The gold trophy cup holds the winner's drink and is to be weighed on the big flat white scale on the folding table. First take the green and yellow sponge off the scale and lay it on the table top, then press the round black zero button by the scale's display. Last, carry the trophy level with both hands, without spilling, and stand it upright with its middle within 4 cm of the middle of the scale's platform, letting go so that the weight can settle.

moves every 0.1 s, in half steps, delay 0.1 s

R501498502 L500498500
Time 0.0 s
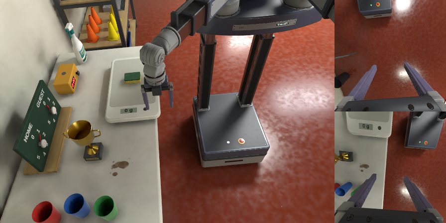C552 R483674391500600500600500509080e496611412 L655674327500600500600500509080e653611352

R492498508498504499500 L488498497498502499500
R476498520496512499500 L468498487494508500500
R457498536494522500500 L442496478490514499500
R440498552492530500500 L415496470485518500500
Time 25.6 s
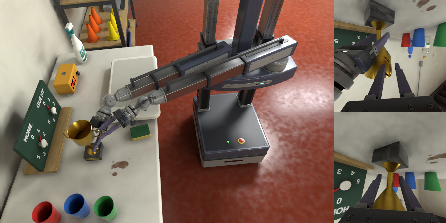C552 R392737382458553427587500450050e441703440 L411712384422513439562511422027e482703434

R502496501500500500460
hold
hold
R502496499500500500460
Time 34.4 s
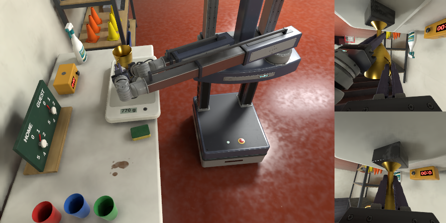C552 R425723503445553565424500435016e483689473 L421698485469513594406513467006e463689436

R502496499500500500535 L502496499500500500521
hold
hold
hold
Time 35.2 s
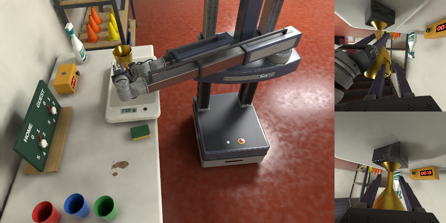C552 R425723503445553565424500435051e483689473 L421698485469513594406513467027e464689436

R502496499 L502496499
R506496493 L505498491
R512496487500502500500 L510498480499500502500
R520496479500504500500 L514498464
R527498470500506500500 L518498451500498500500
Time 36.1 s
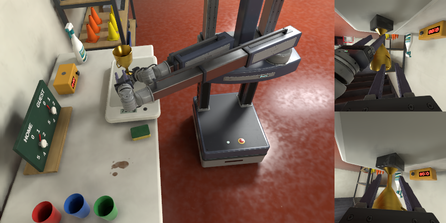C552 R433723493448553567421500438051e487689465 L427698468466513593407513465027e469689423

R533498455500502500500 L532496430500496500500
R533498457 L530496436499496502500
R526498466 L525498449
R522498475 L519498462500498500500
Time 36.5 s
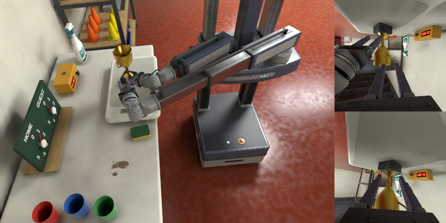C552 R440723483449553568421500439051e492689457 L433698454464513592408512462027e476689411

R512498487 L510498478
R505498495
L502496499
hold
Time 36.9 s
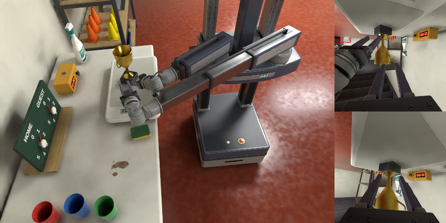C552 R442723481449553568420500439051e494689454 L434698450463513592409512461027e479689406

hold
hold
hold
hold
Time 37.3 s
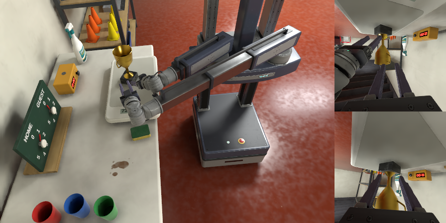C552 R442723481449553568420500439051e494689454 L434698450463513592409512461027e479689406

hold
hold
hold
hold
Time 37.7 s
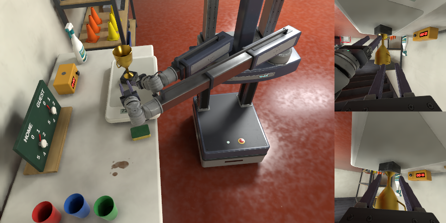C552 R442723481449553568420500439051e494689454 L434698450463513592409512461027e479689406

done
